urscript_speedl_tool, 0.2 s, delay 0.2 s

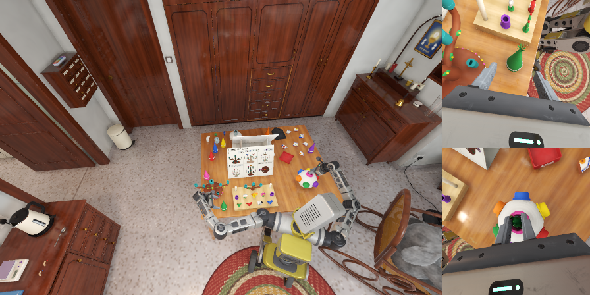R 685 1327 826, -38 87 33, 66 0 76, 21. L -93 1392 598, 61 78 10, 15 0 -99, 78. Base. Camera 1517, -3 77 64, 100 4 0

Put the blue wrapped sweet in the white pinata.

speedl(in_tool([0.000, 0.000, 0.000, 0.00, 0.00, 0.00]), a=5) # right
rq_move(215) # right
speedl(in_tool([-0.024, 0.003, 0.061, 0.00, 0.00, 0.00]), a=5) # left
rq_move(74) # left
set_base([0.000, 0.000, 0.00])
